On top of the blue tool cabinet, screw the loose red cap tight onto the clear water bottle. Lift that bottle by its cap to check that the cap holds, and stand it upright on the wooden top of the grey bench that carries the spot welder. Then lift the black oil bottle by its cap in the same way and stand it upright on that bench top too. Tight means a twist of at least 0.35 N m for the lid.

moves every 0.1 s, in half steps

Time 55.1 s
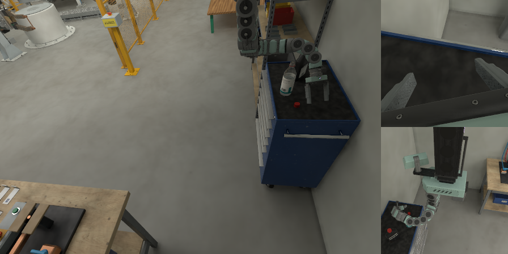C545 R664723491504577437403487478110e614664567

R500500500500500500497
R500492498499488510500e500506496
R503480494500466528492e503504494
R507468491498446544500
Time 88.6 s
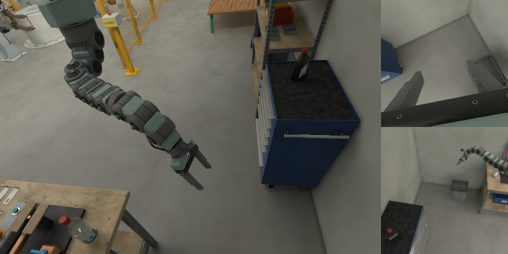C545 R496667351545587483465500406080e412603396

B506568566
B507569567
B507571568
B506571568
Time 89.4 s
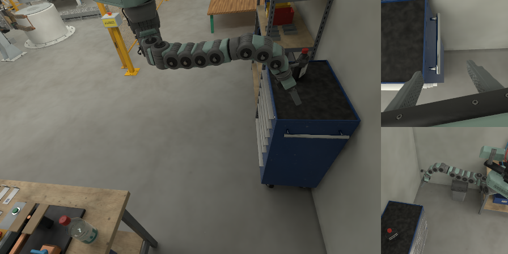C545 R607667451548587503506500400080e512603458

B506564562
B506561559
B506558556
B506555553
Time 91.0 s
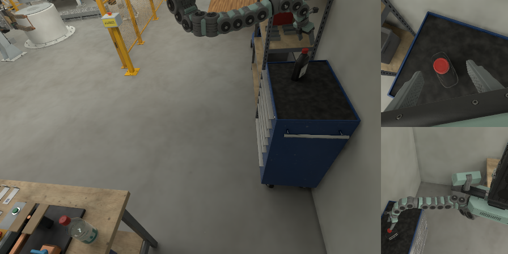C545 R665667576544587521543500410080e578603552

hold
R507518507500500500492
R513538515500500500481
R516556523
R518564524500500500478
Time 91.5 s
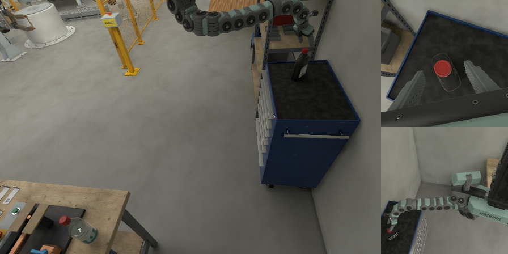C545 R667674578544588521543500410069e580606555

R518560520
R513550509498500500493
R508542503
R506534503500502498500
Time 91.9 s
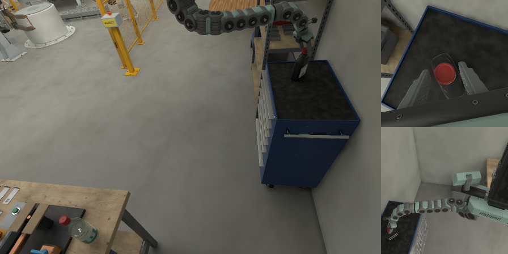C545 R670685581543588521544500410053e584611559

R502520502
R502506502
hold
R500500498500500500460
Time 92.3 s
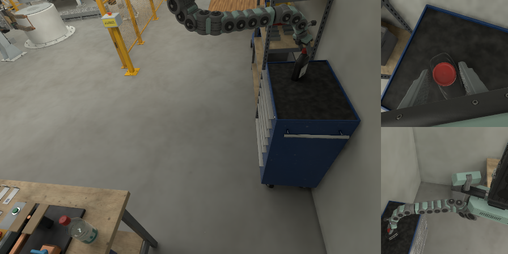C545 R671688581544587521543500410053e584613559

R500500500500500500460
R500500500500500500460
R500500500500500500460
R500500500500500500460
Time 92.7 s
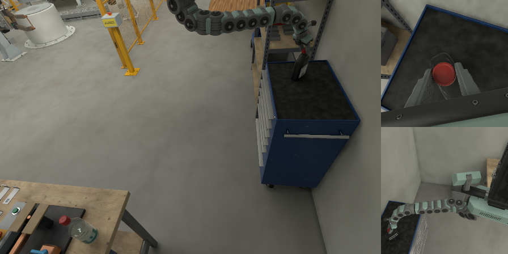C545 R671688581544587521543500410039e584613559

hold
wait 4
R500482500
R500462500
R504438500
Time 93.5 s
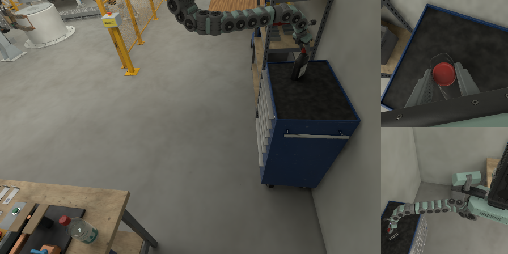C545 R670685581543588521543500410039e584611559

R504424500
R502434498
R504448498
R502470500
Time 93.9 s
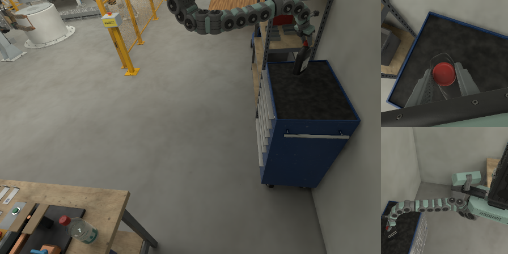C545 R670674581543588520543500410039e583605558

R504484500
hold
hold
hold
